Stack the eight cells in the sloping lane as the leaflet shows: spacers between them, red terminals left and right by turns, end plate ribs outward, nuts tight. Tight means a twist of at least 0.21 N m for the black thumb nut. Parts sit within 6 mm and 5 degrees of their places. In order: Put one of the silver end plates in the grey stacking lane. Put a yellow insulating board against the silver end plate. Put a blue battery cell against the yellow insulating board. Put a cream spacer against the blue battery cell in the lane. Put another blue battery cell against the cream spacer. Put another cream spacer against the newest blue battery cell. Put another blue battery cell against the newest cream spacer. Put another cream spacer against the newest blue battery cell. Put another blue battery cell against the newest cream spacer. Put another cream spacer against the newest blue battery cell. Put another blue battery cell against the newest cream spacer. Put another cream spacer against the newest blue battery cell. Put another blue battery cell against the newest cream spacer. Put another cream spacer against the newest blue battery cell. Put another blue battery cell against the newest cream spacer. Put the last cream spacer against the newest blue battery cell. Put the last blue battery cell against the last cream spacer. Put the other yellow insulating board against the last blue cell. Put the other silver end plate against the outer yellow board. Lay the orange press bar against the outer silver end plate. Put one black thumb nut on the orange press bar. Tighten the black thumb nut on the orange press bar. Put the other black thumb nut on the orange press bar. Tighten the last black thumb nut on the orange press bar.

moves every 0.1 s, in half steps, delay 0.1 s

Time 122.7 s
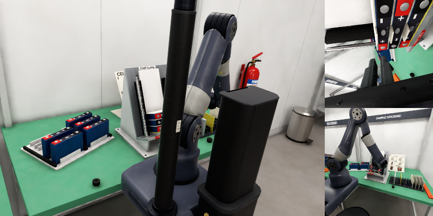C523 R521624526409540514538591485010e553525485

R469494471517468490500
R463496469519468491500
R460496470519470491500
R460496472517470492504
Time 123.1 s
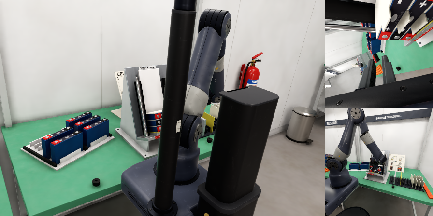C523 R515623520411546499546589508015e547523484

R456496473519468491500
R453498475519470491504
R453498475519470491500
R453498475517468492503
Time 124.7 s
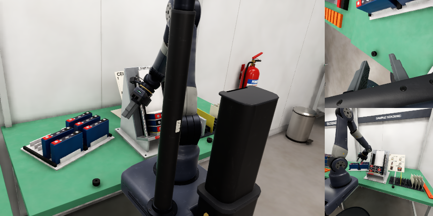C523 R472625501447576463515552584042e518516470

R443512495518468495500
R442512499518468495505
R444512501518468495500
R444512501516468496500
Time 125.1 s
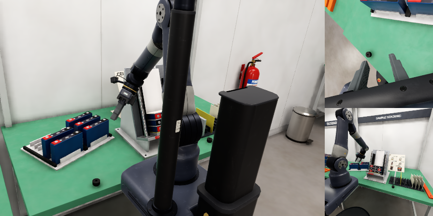C523 R459628500460584463496539592043e511517471

R440514500518468497500
R437518501518468495500
R437518501518468495500
R439518502518470497500
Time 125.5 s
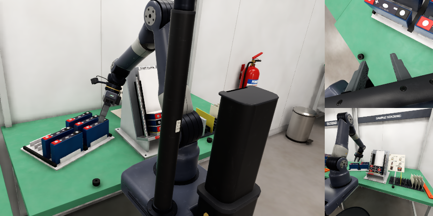C523 R446631500473590466475528593047e502520474

R439518502518470497503
R441520504518470495500
R438520508520468495494
R436518507518468497500
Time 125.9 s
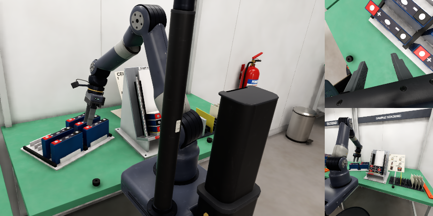C523 R432635501484595473454517587050e491524475

R435518509518468497500
R437518510520468495500
R435520509520470495500
R436520507518470495500
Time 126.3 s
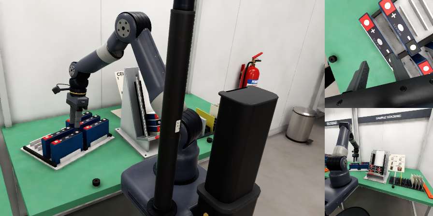C523 R418640502493598483435508575044e479531476

R437520510518470495500
R443518509518472497500
R457512507513478497500
R474506505509486498500
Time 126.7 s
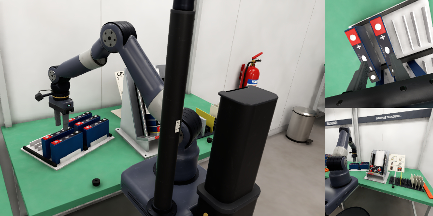C523 R404644504499600496420502560044e468539475

R487502503
hold
hold
hold
hold
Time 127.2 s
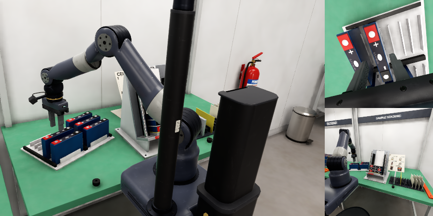C523 R400645505500600500416500554044e465542474

hold
R506496500
hold
hold
hold
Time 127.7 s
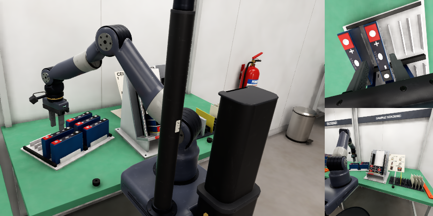C523 R401645505500600500416500555044e465541474

R501508502
R501520504
R501532504
R501540502502498501500
R501542502
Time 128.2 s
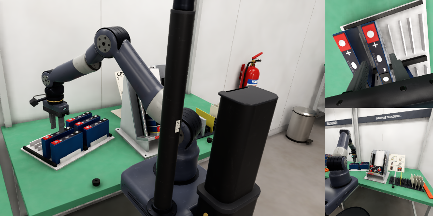C523 R400649506500600499416501555044e464544475

R502538501
R504526501
R504516501
R502508501
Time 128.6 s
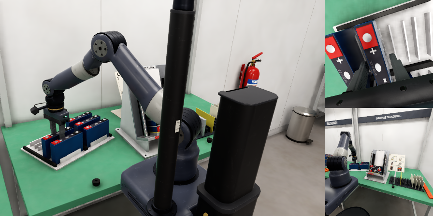C523 R400658506500600500416500554044e461547477

hold
hold
R502496499500500500460
R502498499500500500460
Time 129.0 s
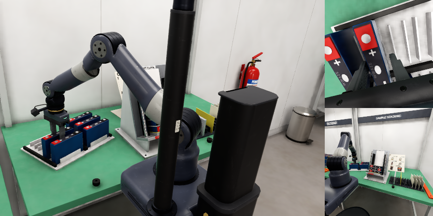C523 R400659506500600500416500554044e460548477

R502498501500500500460
R504498501500500500466
R502498501
hold
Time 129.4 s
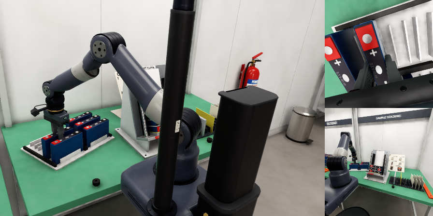C523 R400659506500600500416500554027e460548477

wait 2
R502488501
R501476502
R501454502499500502500
R502438501
R502426501
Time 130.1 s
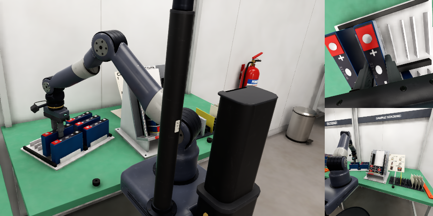C523 R400653506500600500416501554027e462546476

R502426499
R502430499499502502500
R504436499497506503500
R508436500494514507500
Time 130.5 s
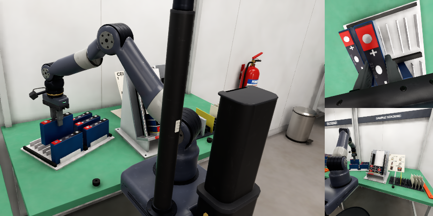C523 R400639506499600499416500555027e467540474

R513440499491522510500
R517444498489526511500
R522448502488530513500
R529450502488530513500
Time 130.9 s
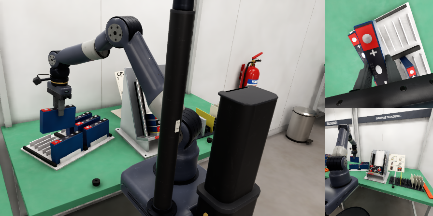C523 R403628506491599493427499568027e474534473

R533452501486530513500
R536456498486532513500
R538460498486532513500
R542460497486530513500
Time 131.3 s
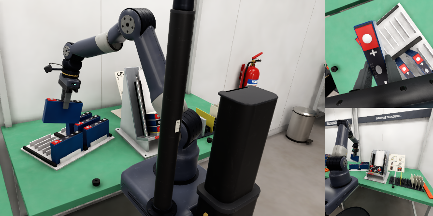C523 R409619506479597486445500584027e484527472

R548462499485530510500
R552466498485532510500
R553468496484532512500
R555468495484530512500
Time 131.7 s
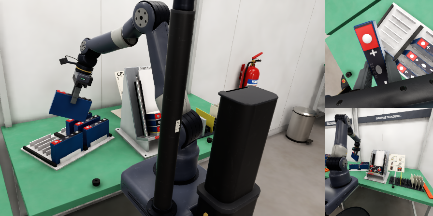C523 R419613506467593482466506594027e495521469

R557470497484530512500
R559472498484530512500
R559476496485530510500
R561476496483530510500
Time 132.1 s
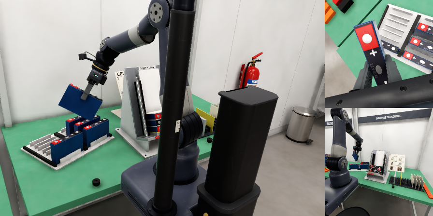C523 R431608505455587480487516598027e507516464

R561478498482530512500
R558480500484530512500
R561484498484532512500
R561484498484532512500
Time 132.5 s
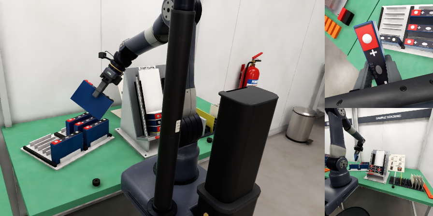C523 R443604505444581482509528596027e517513458

R563486499484530512500
R563488499485532510500
R562492501485532510500
R562492503485532510500
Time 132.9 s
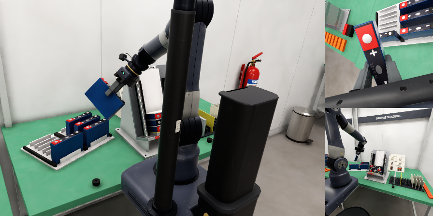C523 R456602505434574488528540587027e524512449

R561492504486530513500
R561492504486530513500
R560492506487532511500
R558490508485532510500
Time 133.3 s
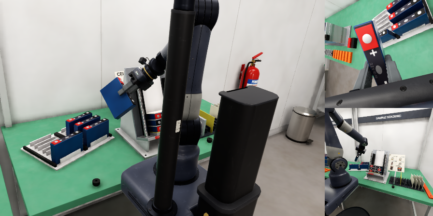C523 R470602506426567497544551574027e527512442

R556490507487532511500
R554492507486532513500
R552494508487530511500
R551496510487532511500
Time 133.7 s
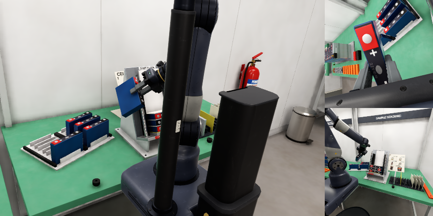C523 R482600507422562509556562556027e526512436

R550496514486534513500
R548498513488532513500
R546502515489532511500
R541504518487532511500
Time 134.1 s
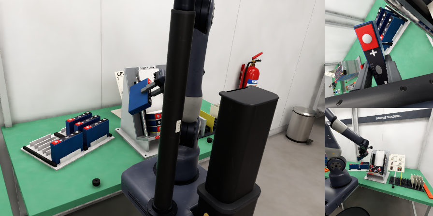C523 R492601510421557523562571534027e524512434

R538504521487532511500
R539506523489532511500
R539508525489532511500
R534510526487532511500
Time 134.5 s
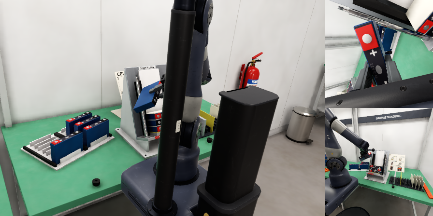C523 R501602515425555537562577511027e523512436

R531510529487532509500
R533514532489532509500
R537516533489534509500
R537518533489534509500
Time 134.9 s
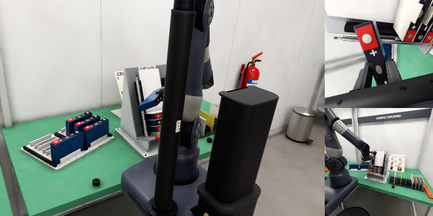C523 R508606521432555549557581488027e524512440

R532516534489532509500
R532518534489532511500
R530518533489532509500
R530518533489532509500
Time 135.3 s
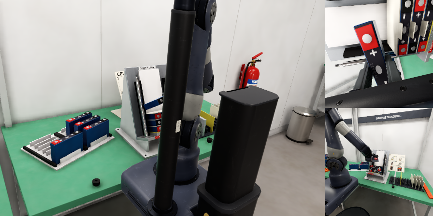C523 R515611529443556560546582467027e526512446

R527516530490528507500
R522512525494522507500
R512506516496514505500
R505500505
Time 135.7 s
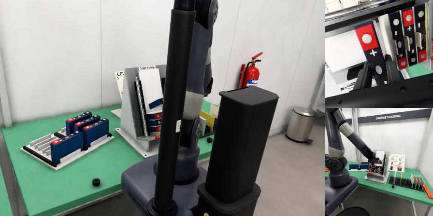C523 R520615535452559566535581453027e529512451

R502496501502502501500
hold
hold
R501496498503500503500
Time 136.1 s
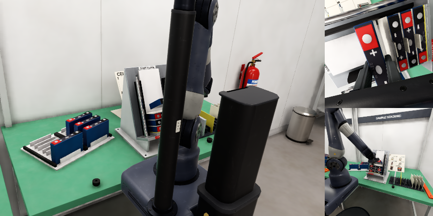C523 R521616536454559566534581452027e529512452

hold
R499498502
R496504507
R490512512
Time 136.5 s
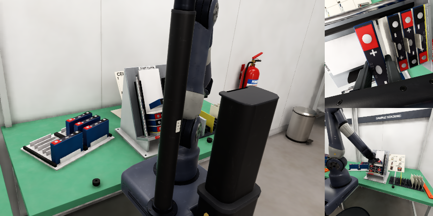C523 R520616536453558567534581452027e529512453

R487516515
R484518519503500503500
R486516521
R486514519
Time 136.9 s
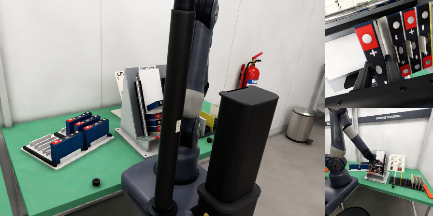C523 R517621540453558567533582453027e531513460

R487512517
R487510517
R487508517
R490506514
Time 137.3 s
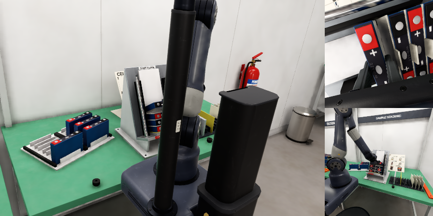C523 R514624544453558567533582453027e532515468

R493502509
R497498503
hold
hold
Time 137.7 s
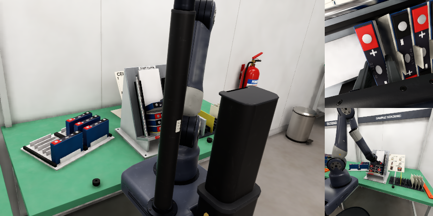C523 R513626546453558567533582453027e532516471

hold
hold
R499496498
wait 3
R498498499500500500514
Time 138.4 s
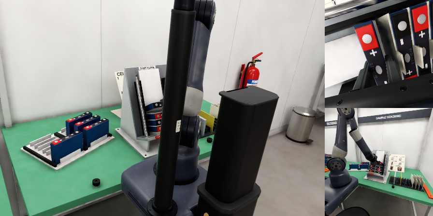C523 R513626546453558567533582453027e532516471

R498498499500500500506
hold
hold
hold
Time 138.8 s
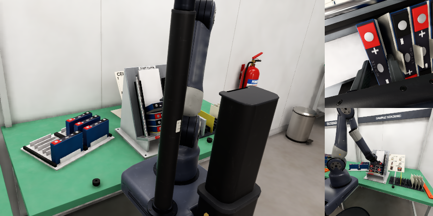C523 R513626546453558567533582453034e532516471

hold
R504492495
R511484482
R518478472
R525470463
